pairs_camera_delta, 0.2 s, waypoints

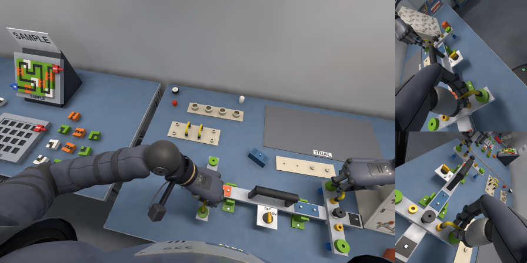R 427 166 549, 0 55 84, -99 -14 9, 3, tips 15 37 124, 23 55 125, 6 55 125, -10 43 56, -22 41 51. L 23 194 531, -2 55 84, -97 -20 11, 3, tips 15 -37 124, 23 -55 125, 6 -56 125, -11 -43 56, -22 -42 51. Base. Head 6 57. Camera 691, 0 -55 -84

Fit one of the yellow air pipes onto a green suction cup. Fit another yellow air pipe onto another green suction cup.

R: position x=+0 y=+3 z=+4 rotation rx=+0.1 ry=+0.0 rz=+0.0 grip=-3 thumb thumb_x=+1 thumb_y=+15 thumb_z=-5 index index_x=-1 index_y=-7 index_z=-2 middle middle_x=+0 middle_y=-7 middle_z=-4 ring ring_x=+0 ring_y=+0 ring_z=+0 little little_x=+1 little_y=-1 little_z=+1 | L: position x=+0 y=+3 z=+4 grip=-3 thumb thumb_x=+1 thumb_y=-13 thumb_z=-5 index index_x=-1 index_y=+7 index_z=-3 middle middle_x=+0 middle_y=+7 middle_z=-3 ring ring_x=+0 ring_y=+0 ring_z=+0 little little_x=+0 little_y=+0 little_z=+0 | base forward=+0 left=+0 turn_left=+0.0 | head pan=-0.1 tilt=+0.0
